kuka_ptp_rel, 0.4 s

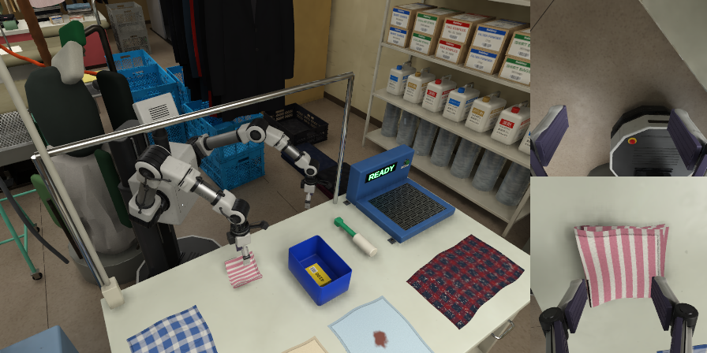R joints 158 12 105 -15 -53 -35, 512 -320 900, 1 0 -100, 63 -77 1, 66. L joints 119 0 68 0 -51 0, 679 248 718, 0 0 -100, 0 -100 0, 96. Torso joints 443. Camera 833 -1102 1890, -22 77 -60, 97 26 -2

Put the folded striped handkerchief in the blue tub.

R: PTP_REL {A1 1.71, A2 -1.85, A3 4.31, A4 1.62, A5 2.62, A6 0.39}
L: PTP_REL {A1 -0.06, A2 0.00, A3 -0.08, A4 0.00, A5 -0.04, A6 0.00}
